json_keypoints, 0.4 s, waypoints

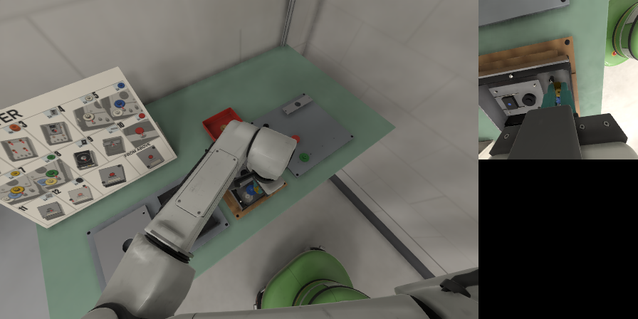R 586 17 28, 0 0 -100, -100 1 0, 13. Base. Head -34 64. Camera 493 160 543, 36 -25 -90, -57 -82 0
{"arm": {"points": [586.5, 17.2, 147.6, 602.4, 16.7, 27.5, 569.8, 17.1, 27.6]}, "base": [0.0, 0.0, 0.000], "head": [-0.602, 1.119]}

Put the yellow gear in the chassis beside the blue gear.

{"arm": {"points": [586.3, 17.1, 145.3, 609.5, 16.7, 25.3, 563.0, 17.3, 25.4]}, "base": [0.3, 0.1, 0.000]}
